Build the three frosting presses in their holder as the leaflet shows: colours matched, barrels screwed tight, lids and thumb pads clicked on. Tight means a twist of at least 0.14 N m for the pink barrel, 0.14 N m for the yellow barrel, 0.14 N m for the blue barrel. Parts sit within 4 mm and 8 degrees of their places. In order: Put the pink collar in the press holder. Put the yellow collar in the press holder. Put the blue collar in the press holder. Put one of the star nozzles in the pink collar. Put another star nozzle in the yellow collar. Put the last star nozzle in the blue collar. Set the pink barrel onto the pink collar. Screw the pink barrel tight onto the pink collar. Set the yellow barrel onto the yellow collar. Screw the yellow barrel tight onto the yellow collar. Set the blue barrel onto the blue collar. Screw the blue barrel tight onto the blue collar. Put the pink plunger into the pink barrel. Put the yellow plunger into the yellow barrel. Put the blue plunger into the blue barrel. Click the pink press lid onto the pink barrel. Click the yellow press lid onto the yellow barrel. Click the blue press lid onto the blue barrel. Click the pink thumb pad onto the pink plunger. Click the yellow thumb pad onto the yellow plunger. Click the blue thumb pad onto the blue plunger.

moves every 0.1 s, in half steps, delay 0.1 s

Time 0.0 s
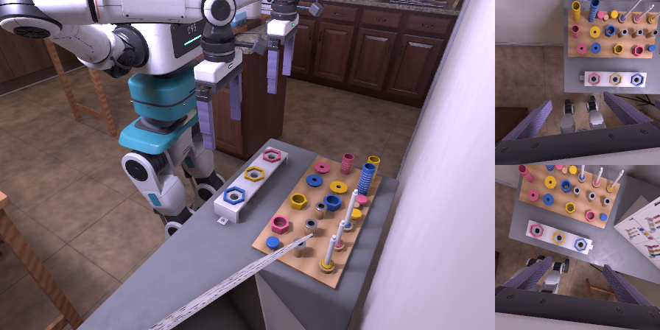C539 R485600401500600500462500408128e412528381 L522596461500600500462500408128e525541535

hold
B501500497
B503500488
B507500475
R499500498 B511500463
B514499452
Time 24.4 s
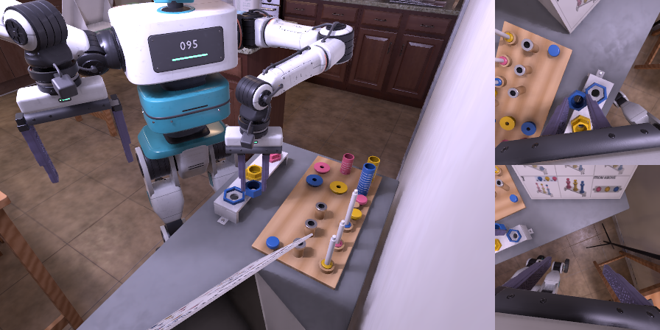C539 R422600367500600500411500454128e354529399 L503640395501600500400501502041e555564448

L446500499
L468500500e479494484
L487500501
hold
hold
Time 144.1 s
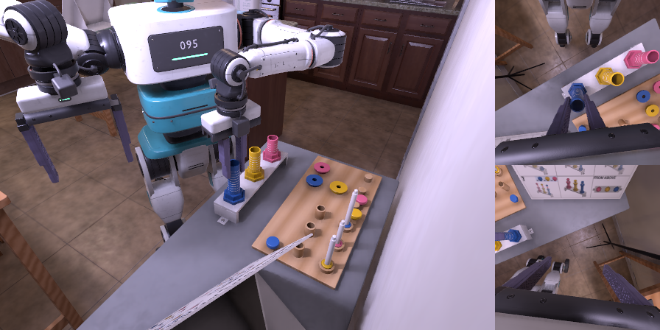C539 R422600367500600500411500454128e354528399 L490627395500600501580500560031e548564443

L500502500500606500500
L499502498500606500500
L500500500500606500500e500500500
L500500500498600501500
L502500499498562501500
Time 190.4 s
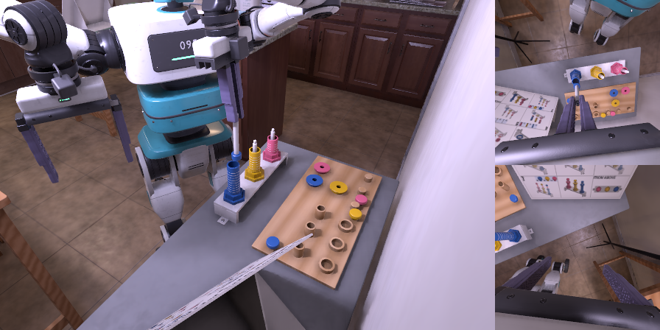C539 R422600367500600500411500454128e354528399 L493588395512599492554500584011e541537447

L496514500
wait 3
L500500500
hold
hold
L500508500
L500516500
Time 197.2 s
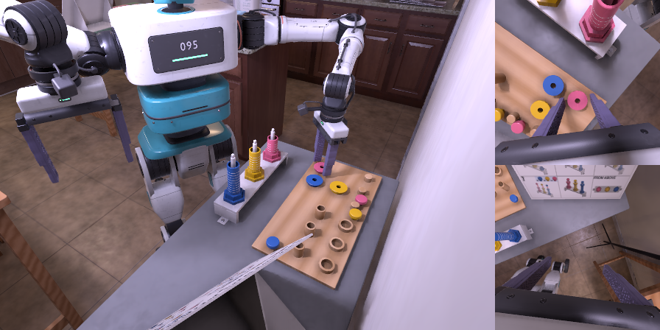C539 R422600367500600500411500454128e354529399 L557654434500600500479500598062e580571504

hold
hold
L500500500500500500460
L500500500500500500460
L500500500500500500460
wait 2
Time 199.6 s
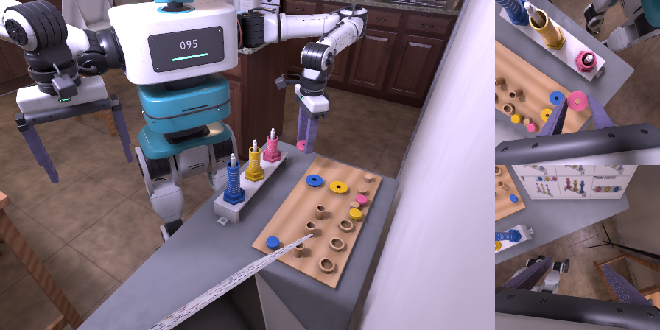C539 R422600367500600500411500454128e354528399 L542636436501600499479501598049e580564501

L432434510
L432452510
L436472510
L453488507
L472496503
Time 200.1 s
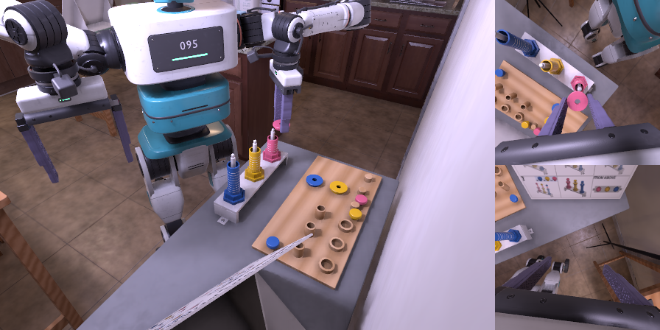C539 R422600367500600500411500454128e354528399 L522619439501600500479501598049e577555490

L488500503
L497500502
hold
hold
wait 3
L499508498
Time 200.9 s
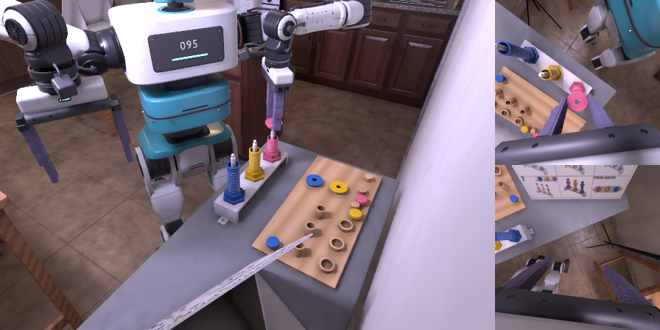C539 R422600367500600500411500454128e354528399 L518619440500600500479500598049e576554488

L499516498
L500520500
L500524500
L500534500
L500540500
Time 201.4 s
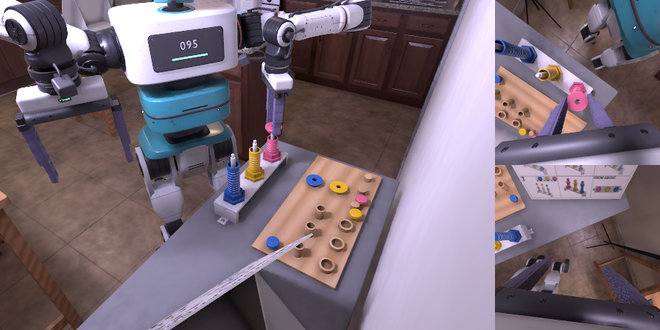C539 R422600367500600500411500454128e354529399 L518622440500600500479500598049e577556487

L500532500
L500522500
L500514500
L500508500
hold
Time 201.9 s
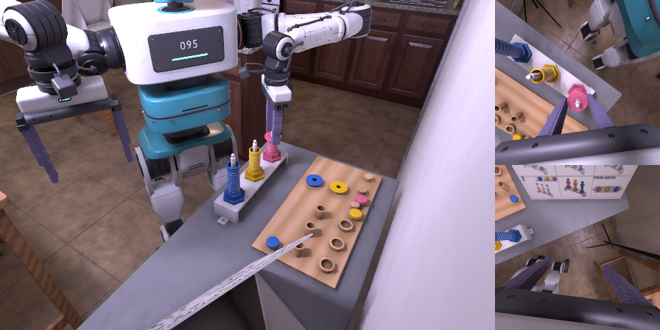C539 R422600367500600500411500454128e354528399 L518630440500600500479500598049e577560486

L500504500
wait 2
L500508500
L500510500
L500512500
L500514500
hold
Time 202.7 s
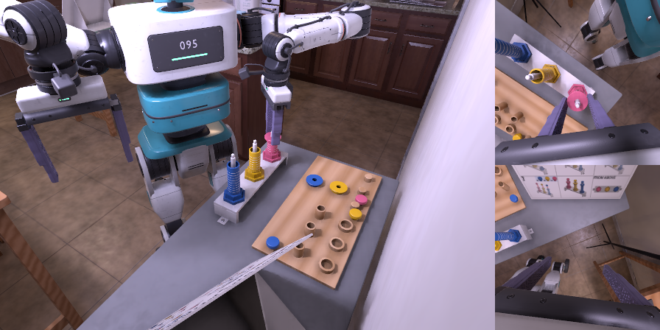C539 R422600367500600500411500454128e354528399 L518631440500600500479500598049e577560486

hold
hold
L500504500
L500498500501502502515
L500496500500502500511
L500496500500500500500
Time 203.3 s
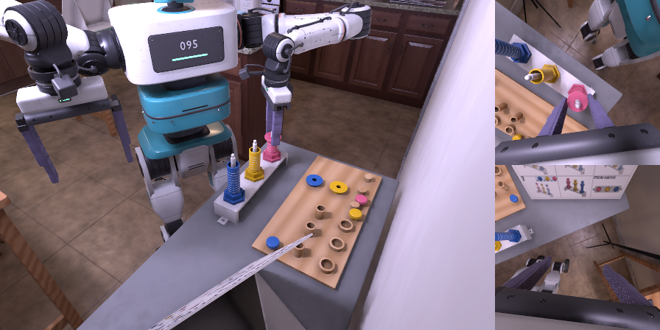C539 R422600367500600500411500454128e354529399 L518631440500600500479500598049e577560486

Le498488501
hold
hold
hold
hold
L502484499
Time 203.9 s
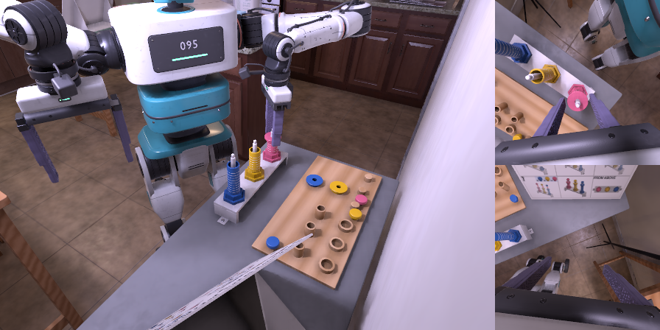C539 R422600367500600500411500454128e354529399 L518631440500600500479500598060e577559486

L505468497
L524458486
L545458474500500500505
L559490463
L570526457
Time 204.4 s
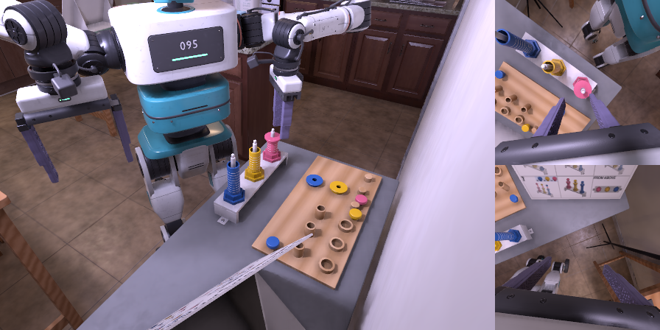C539 R422600367500600500411500454128e354529399 L525622436500600500479500598060e577557489

L576546455
L576552453
L578554452499500498497e501520495
L578554452e500514493
L578554452
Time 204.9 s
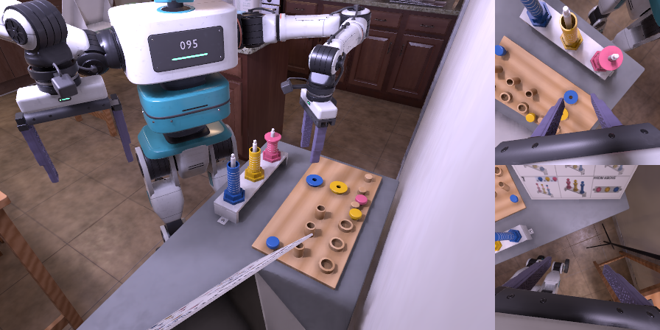C539 R422600367500600500411500454128e354528399 L545635423499600501479499598065e578563491

L576552453499500498507
L570548457
L558542464
L537534476
L518526487
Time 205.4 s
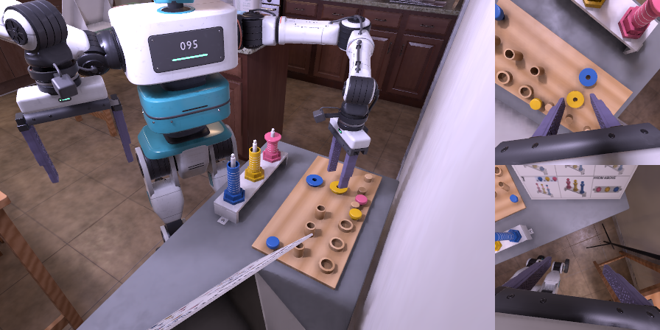C539 R422600367500600500411500454128e354529399 L562647413499600501479499598062e577568485

L506514494
hold
hold
hold
hold
hold
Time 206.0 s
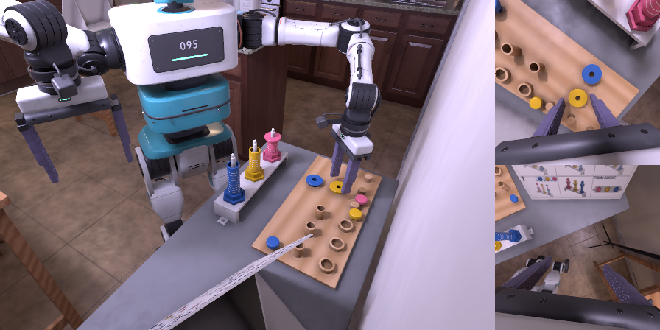C539 R422600367500600500411500454128e354529399 L565650411500600500479500598062e577570484

hold
L499508503
L499518503
L500522500
L499520498
L500516500
hold
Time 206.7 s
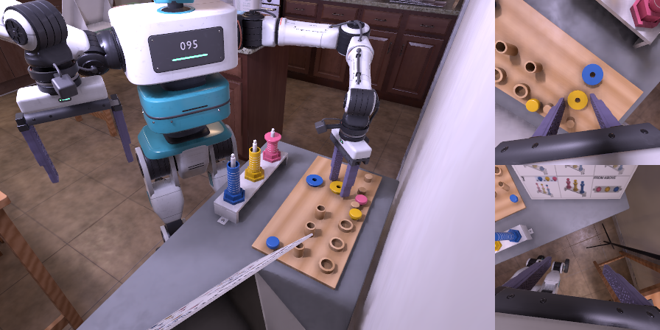C539 R422600367500600500411500454128e354529399 L565654411500600500479500598062e577572484

L500504500
L500502500500500500460
L500500500500500500460
L500498500500500500460
hold
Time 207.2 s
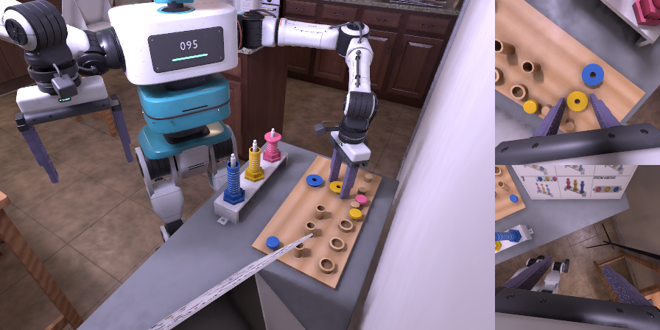C539 R422600367500600500411500454128e354529399 L565656411500600500479500598062e577572484

hold
L500500500500500500490
L500500500500500500490
L500500500500500500490
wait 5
L497486499
L491470501
L470454504e500476504
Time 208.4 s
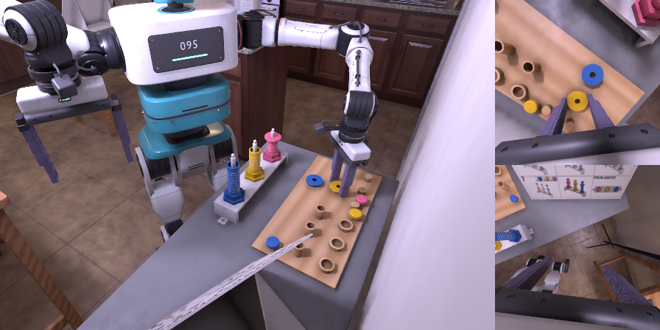C539 R422600367500600500411500454128e354529399 L565654411500600500479500598049e577572484

L444446507e499470498
L428442508
L421442507
L420444510
L420444510
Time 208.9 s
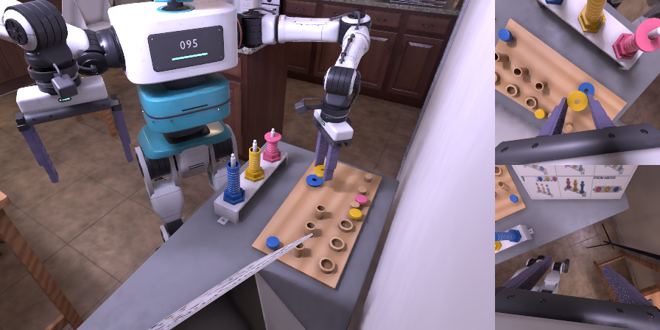C539 R422600367500600500411500454128e354528399 L550640413501600499479501598049e577565483

L419444508
L419442508e484466470
L420442510e481462467
L419442508e476462463
L419444508
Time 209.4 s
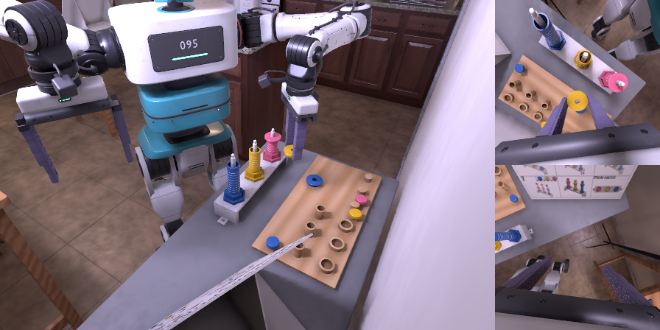C539 R422600367500600500411500454128e354528399 L528624415501600500479501598049e573557475

L421448507
L428466508
L437484507
L456498505
L476506503
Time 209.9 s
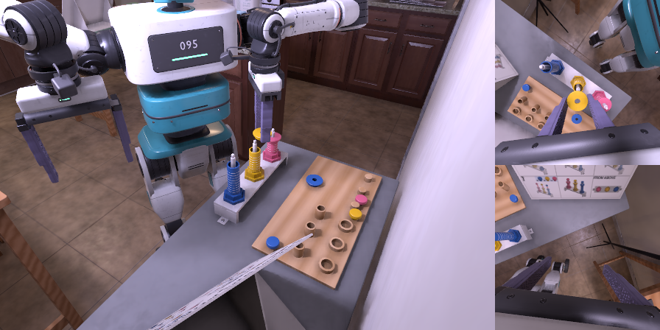C539 R422600367500600500411500454128e354528399 L509613417501600500479500598049e565549465

L489506502
hold
hold
hold
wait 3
L502508499
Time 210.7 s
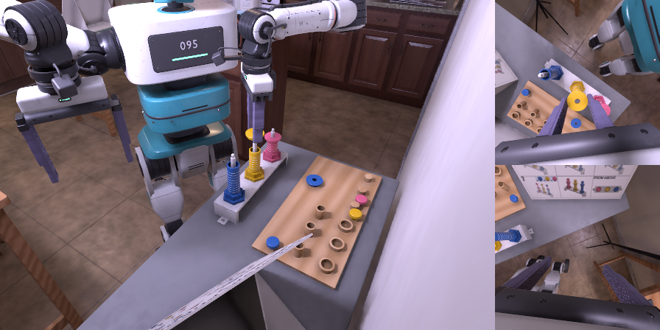C539 R422600367500600500411500454128e354529399 L504614418500600500479500598049e564549463

L502514499
L500520500
L500524500
L500534500
L500542500
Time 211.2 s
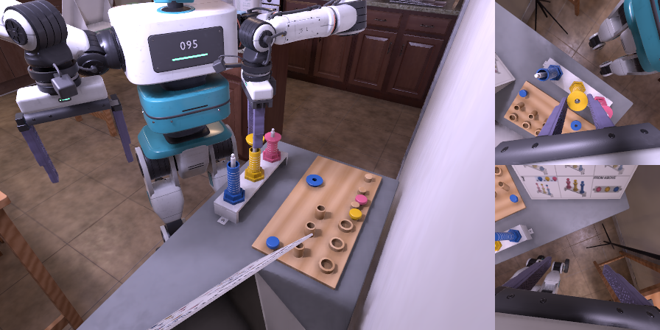C539 R422600367500600500411500454128e354529399 L504619418500600500479500598049e564551463

L500534500e501508497
L499522498
L500512500
L500508500
L500504500
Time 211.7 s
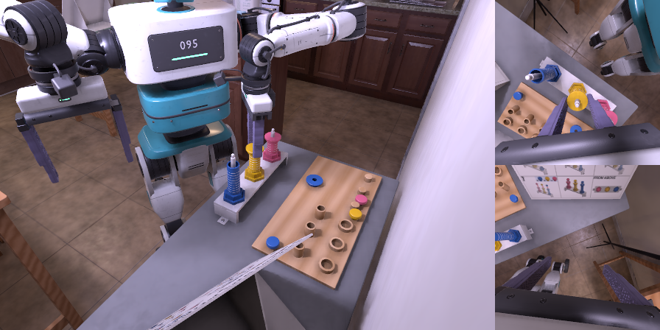C539 R422600367500600500411500454128e354528399 L504626418500600500479500598049e565554462

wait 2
L500506500
L500510500
L500512500
L501516502
hold
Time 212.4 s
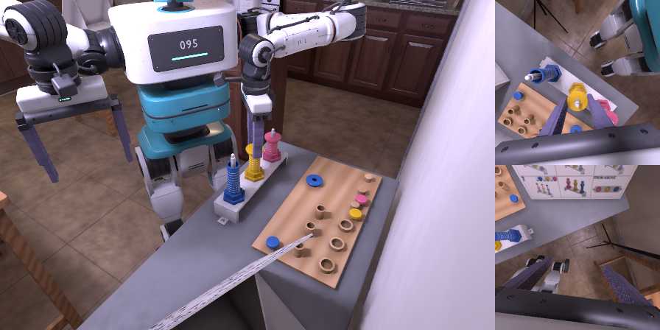C539 R422600367500600500411500454128e354528399 L504626418500600500479500598049e565554462

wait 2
L500506500
L500500500500500500514
L501498502500500500511
hold
L500498500
hold
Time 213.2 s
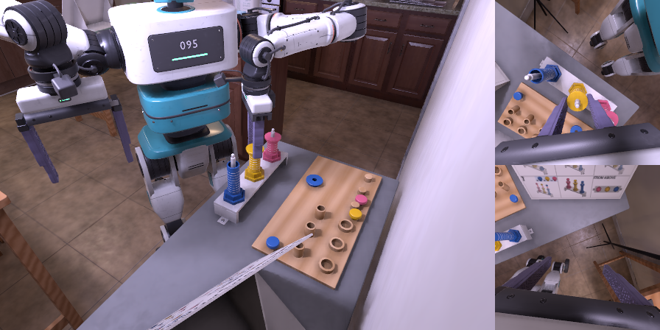C539 R422600367500600500411500454128e354528399 L504626418500600499480501598049e565555462

hold
hold
hold
L503484501
L507472500
L531478501
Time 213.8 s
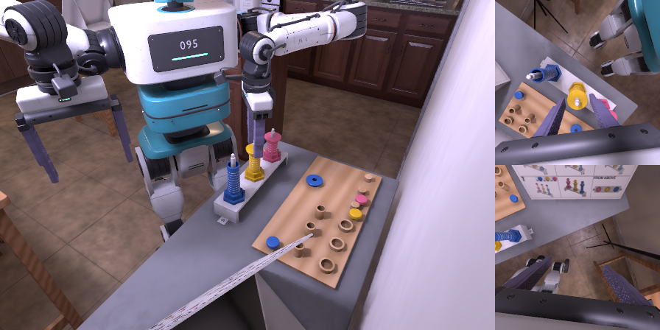C539 R422600367500600500411500454128e354528399 L504624418500600500480501598060e565554462

L557496501500500500505
L575524502
L584548501
L587560502e529530553
L587564502500500500497
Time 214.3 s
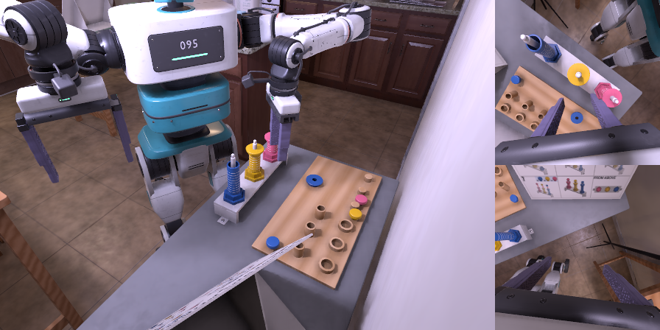C539 R422600367500600500411500454128e354528399 L522629418500600500480500598065e572558473

L584562501
L584562501
L578556503
L567550503
L542538501
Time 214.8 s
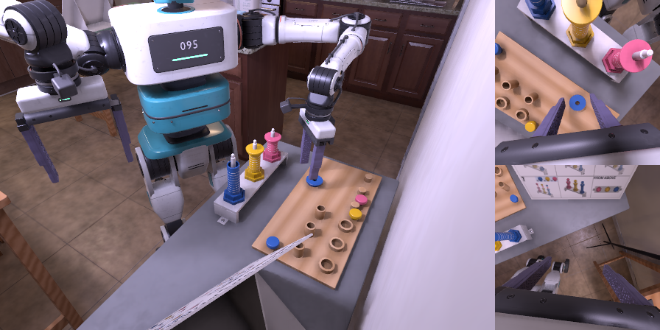C539 R422600367500600500411500454128e354529399 L543644419499600500480500598062e577566485

L518526499
L505514501
hold
L500500500
hold
hold
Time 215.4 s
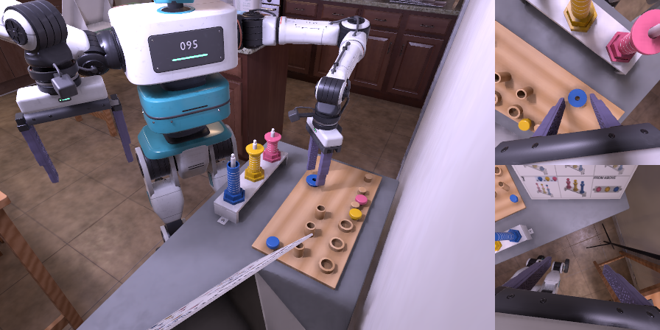C539 R422600367500600500411500454128e354529399 L549650419500600500480500598062e578569487

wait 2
L500508500
L499516498
L500522500502500499500e499500494
L500522500
L499514498
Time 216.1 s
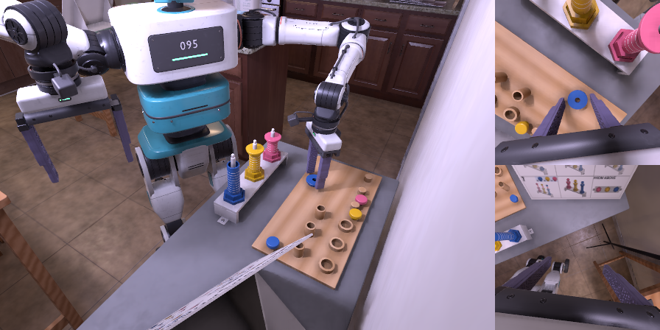C539 R422600367500600500411500454128e354528399 L549654419500600500480500598062e578570486

L498508501
hold
hold
L500500500500500500460
L500500500500500500460
L500500500500500500460
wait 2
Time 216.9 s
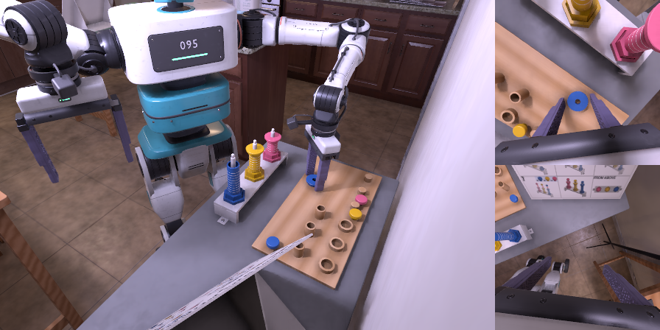C539 R422600367500600500411500454128e354528399 L548655419500600500480500598062e578570486

L502500499498500501460
L502500499500500500490
L500500500500500500490
L500500500499500498490
L500500500
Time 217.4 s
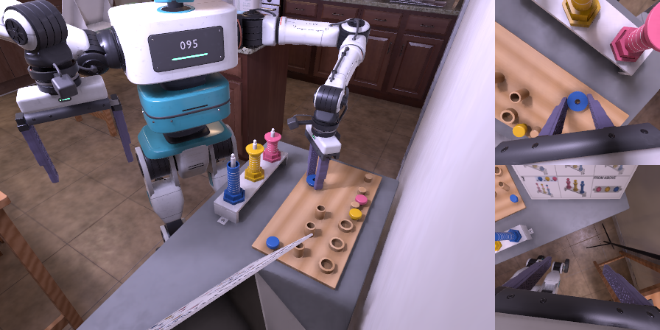C539 R422600367500600500411500454128e354528399 L549656419500600500480500598048e578570486

hold
hold
hold
hold
L497484499
L491468496
